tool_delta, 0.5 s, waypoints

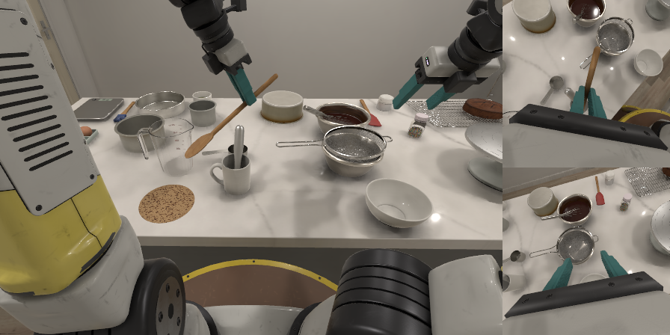R 367 230 546, 1 82 57, 100 0 -1, 65. L -8 237 590, 38 89 24, 53 0 -85, 11. Camera 506, 0 60 80, 100 0 0

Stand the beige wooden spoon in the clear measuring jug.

R500500500 L479362397533547460489
